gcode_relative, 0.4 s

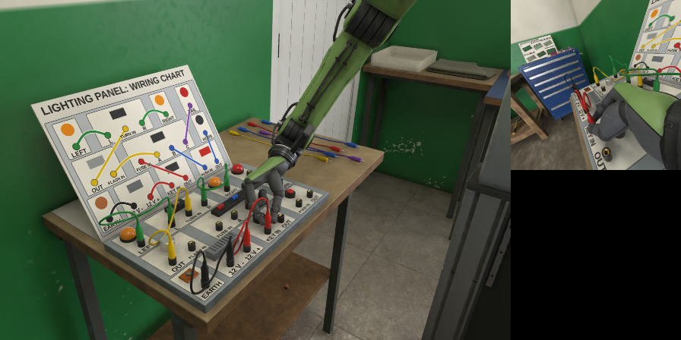R 177 -430 871, 48 59 -65, 79 -61 3, 0, tips 17 37 123, 16 58 126, 7 45 62, -10 43 55. Camera 708 -35 1332, -69 -55 -47, -63 78 1

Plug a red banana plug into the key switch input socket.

G91 G1 X-0.2 Y0.0 Z0.0 A0.0 B0.0 C0.0 S5.2
M100 (thumb) -1.6 -30.5 12.2
M100 (index) -5.3 33.9 14.6
